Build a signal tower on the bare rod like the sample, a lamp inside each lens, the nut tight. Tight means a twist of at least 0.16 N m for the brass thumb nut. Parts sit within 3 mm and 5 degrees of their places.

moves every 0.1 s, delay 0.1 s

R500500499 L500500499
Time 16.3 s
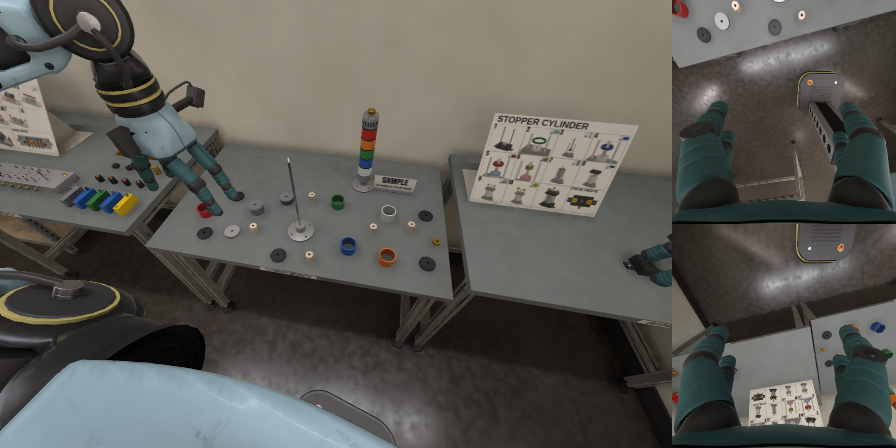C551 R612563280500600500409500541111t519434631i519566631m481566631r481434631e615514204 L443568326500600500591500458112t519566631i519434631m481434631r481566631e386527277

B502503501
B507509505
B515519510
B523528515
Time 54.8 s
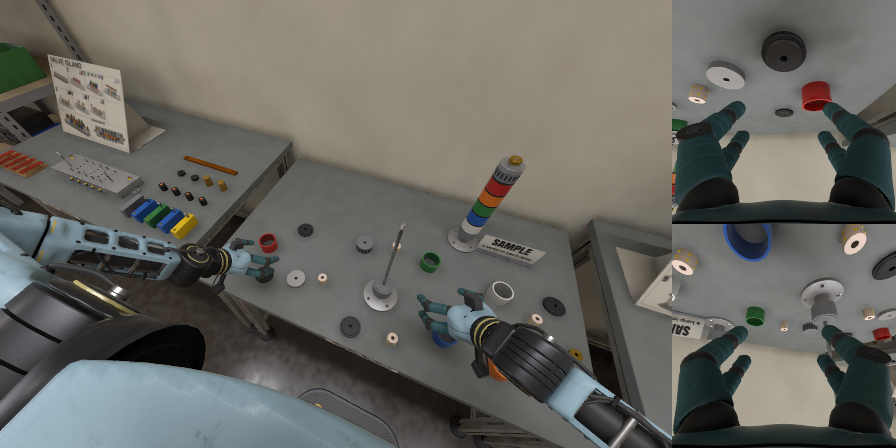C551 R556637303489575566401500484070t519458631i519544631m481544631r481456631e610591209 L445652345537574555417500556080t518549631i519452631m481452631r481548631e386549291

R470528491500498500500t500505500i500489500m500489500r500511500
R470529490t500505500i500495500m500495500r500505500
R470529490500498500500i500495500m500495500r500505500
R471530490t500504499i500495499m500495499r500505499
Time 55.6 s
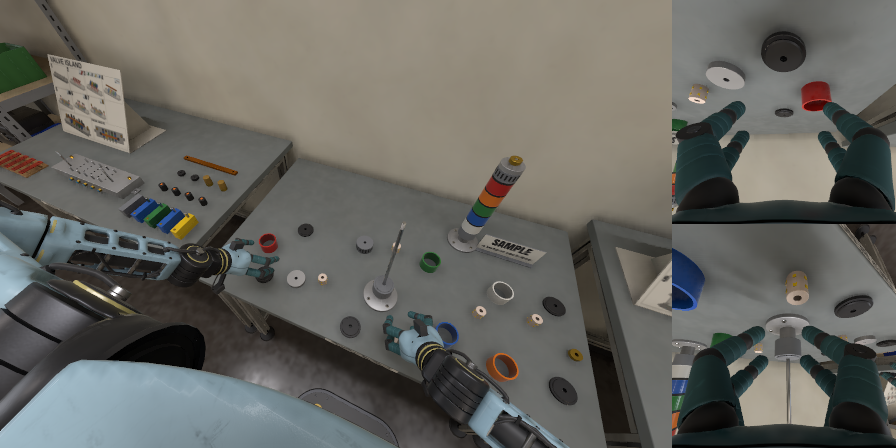C551 R538656298488575565402500482036t519473630i519526630m481526630r481474630e599603209 L445652345537574555417500556080t518549631i519452631m481452631r481548631e386549291

R495532498
R498523498t500499500
R500512498
hold
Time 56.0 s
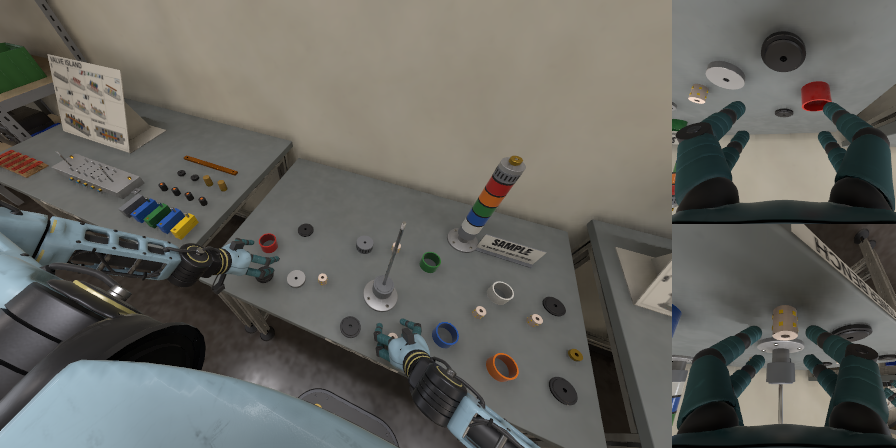C551 R535667298488575565402500482045t519469631i519530631m481531631r481469631e594607209 L446652345537574555417500556080t518549631i519452631m481452631r481548631e386549291

hold
hold
R499499500
hold
R499498500
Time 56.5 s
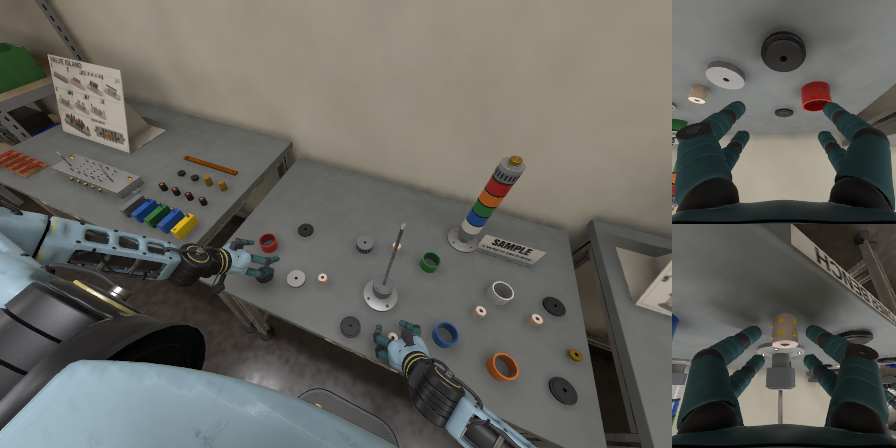C551 R535668298488575565402500482045t519469631i519531631m481531631r481469631e594607209 L446652345537574555417500556080t518549631i519452631m481452631r481548631e386549291

hold
hold
R500500499
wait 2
Rt500505500i500495500m500495500r500505500
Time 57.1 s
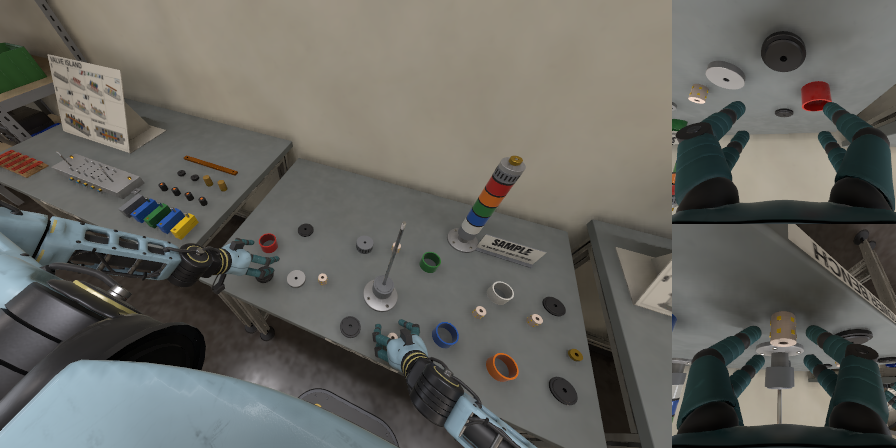C551 R535668298488575565402500481045t519469631i519531631m481531631r481469631e593607209 L445652345537574555417500556080t518549631i519452631m481452631r481548631e386549291

hold
Rt500505500i500495500m500495500r500505500
Rt500505500i500495500m500494500r500506500
Rt500506500i500494500m500494500r500506500
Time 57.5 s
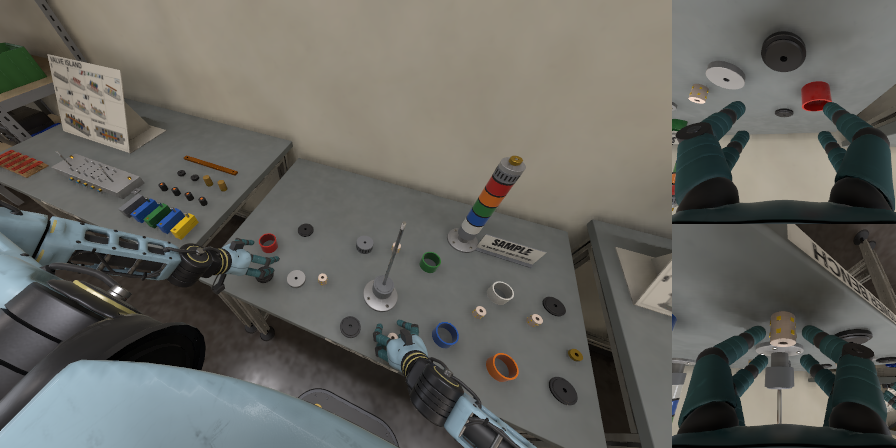C551 R535668298488575565402500481035t519474631i519526631m481526631r481474631e593607209 L446652345538574555417500556080t518549631i519452631m481452631r481548631e386549291

Rt500505500i500494500m500494500r500506500
Rt500505500i500494500m500494500r500506500
Rt500506500i500494500m500494500r500506500
Rt500506500i500494500m500494500r500506500
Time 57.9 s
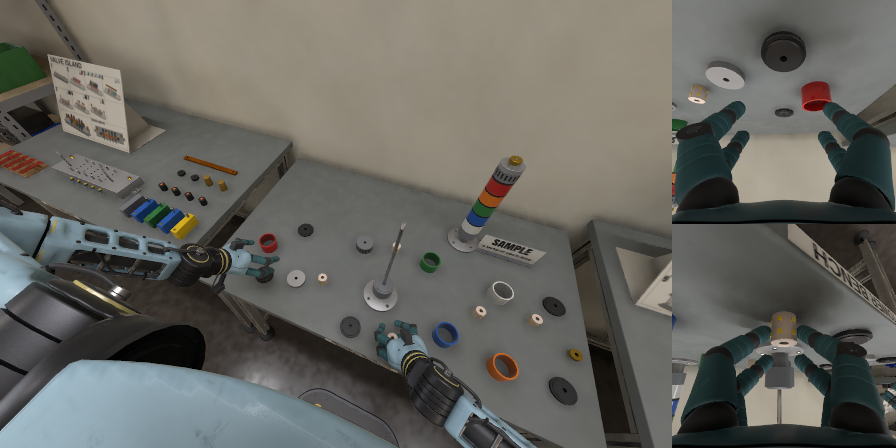C551 R535668298488575565402500481022t519481632i519519632m481518631r481482631e593607209 L446652345538574555417500556080t518549631i519452631m481452631r481548631e386549291

Rt500500499i500500499m500494500r500506500
Rt500499499m500494500r500506500
Rm500494500r500506500
Rm500494500r500506500
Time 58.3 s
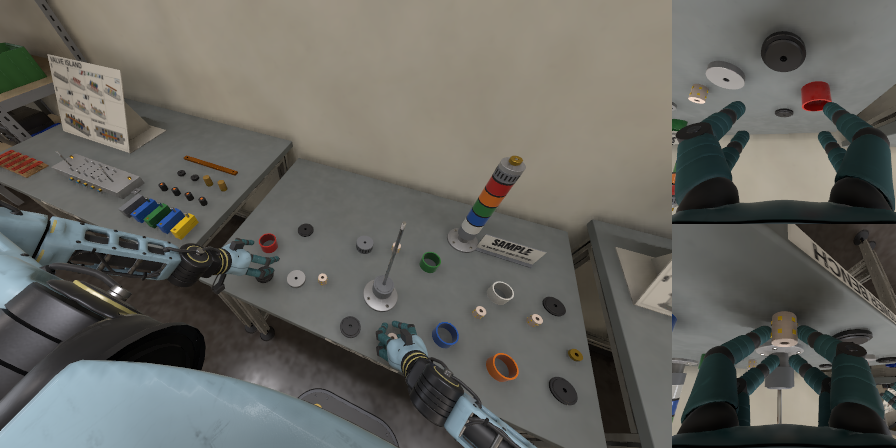C551 R535668298488575565402500481023t519480631i519520631m481511631r481489631e593607209 L446652345538574555417500556080t518549631i519452631m481452631r481548631e386549291

Rm500494500r500506500
Rm500494500r500506500
Rt500506498i500492497m500493496r500507496
Rt500511496i500483494m500485491r500515491
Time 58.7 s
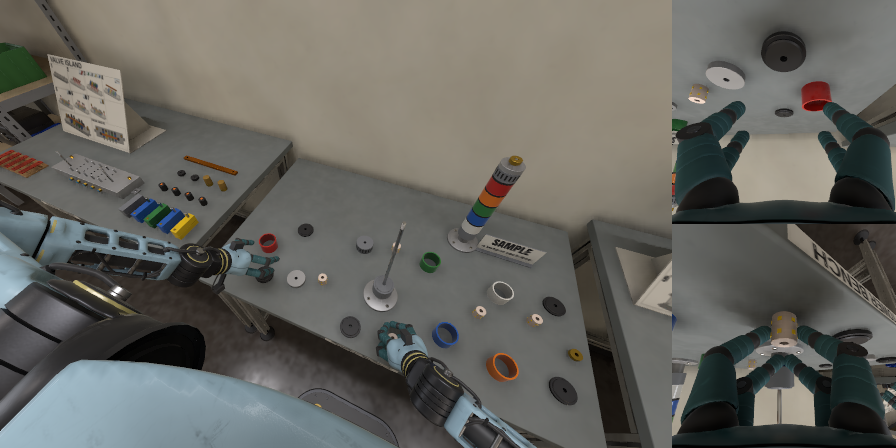C551 R535668298488575565402500481022t519481631i519519631m481506632r481494632e593607209 L446652345538574555417500556080t518549631i519452631m481452631r481548631e386549291

Rt500515494i500477491m500480487r500520487
hold
hold
hold
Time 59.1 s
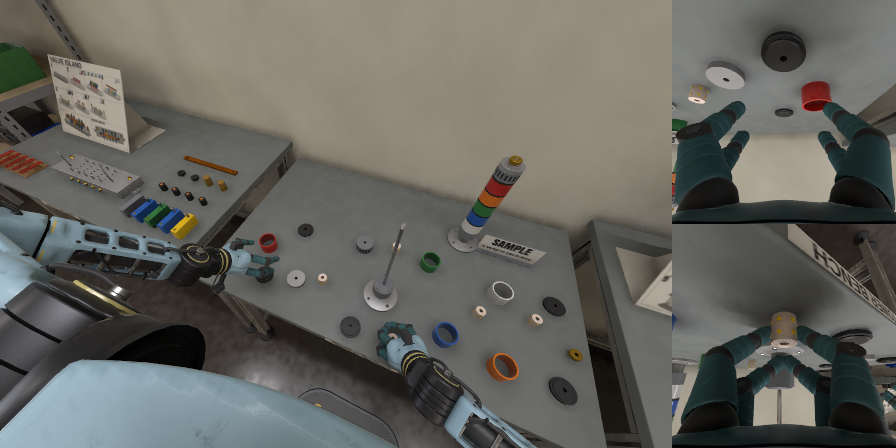C551 R535668298488575565402500481019t519483630i519518630m481505630r481495630e593607209 L446652345538574555417500556080t518549631i519452631m481452631r481548631e386549291

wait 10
R500494499
R500488499
R500476499
R501466499500499500500
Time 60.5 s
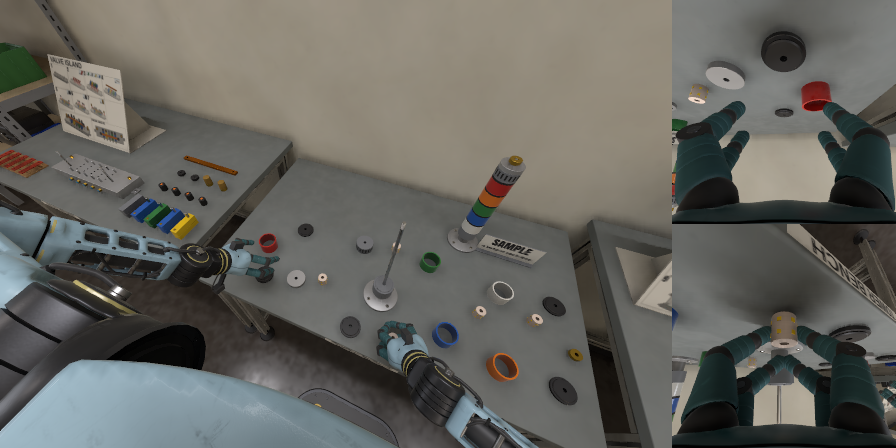C551 R535666298488575565402500481019t519483630i519518630m481505630r481495630e594607209 L445652345538574555417500556080t518549631i519452631m481452631r481548631e386549291

R502457501
R504453503500498500500
R506450505500498500500
R508449507500498500500
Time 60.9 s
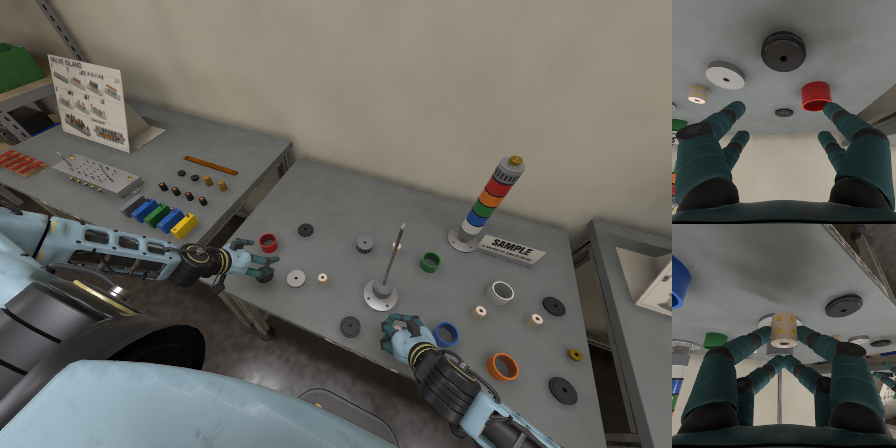C551 R536650299487575565402500480019t519483630i519518630m481505630r481495630e599603211 L446652345538574555417500556080t518549631i519452631m481452631r481548631e386550291

R509449508500498500500
R510449508499498500500
R510449508499498500500
R510449508499498500500
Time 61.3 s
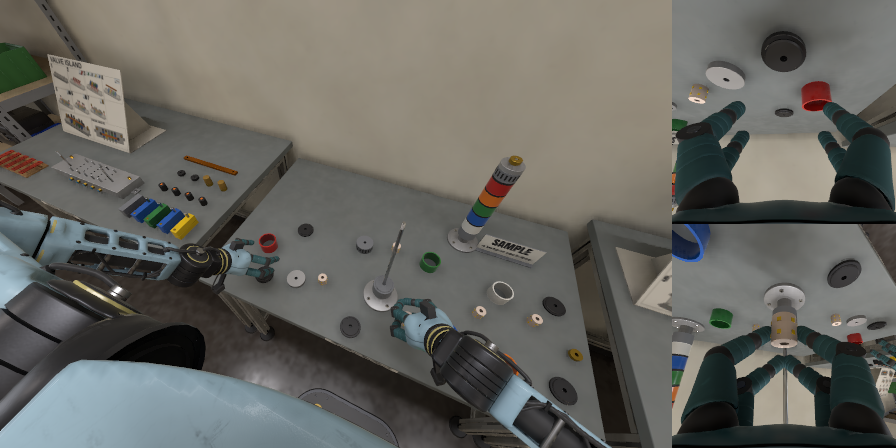C551 R539633301485576564403500478019t519483630i519518630m481505630r481495630e603599215 L445652345538574555417500556080t518549631i519452631m481452631r481548631e386549291

R511449508499498500500
R511450508500498500500
R512449508500498500500
R512449508500498500500
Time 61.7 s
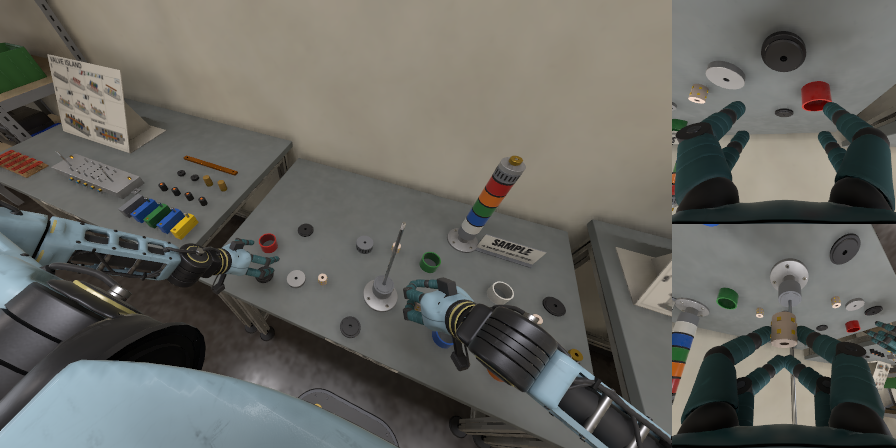C551 R542618304484576563403500476019t519483630i519518630m481505630r481495630e606595220 L445652345538574555417500556080t518549631i519452631m481452631r481548631e386549291

R511448508499498500500
R511448508499497500500
R511449509
R511449510500498499500
